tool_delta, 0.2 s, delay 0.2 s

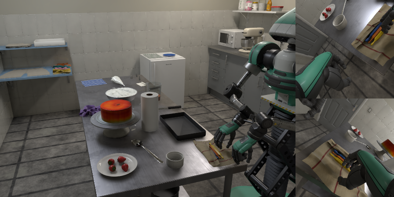R 403 721 1225, -16 99 -6, -92 -17 -34, 34, tips 15 23 124, 21 72 125, 4 72 125, -13 72 121, -28 74 109. L 426 677 1016, 21 98 -1, 98 -21 -4, 17, tips 15 -25 124, 15 -69 125, 6 -44 74, -10 -40 66, -21 -39 60. Base. Camera 1594, 0 34 94, 100 1 0

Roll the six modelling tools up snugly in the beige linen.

R500503483496500497501t500499500i500500500m500500500r500500500l500499500 L500500500500500500499t500500500i500500500m500500500l500500500 B500500500
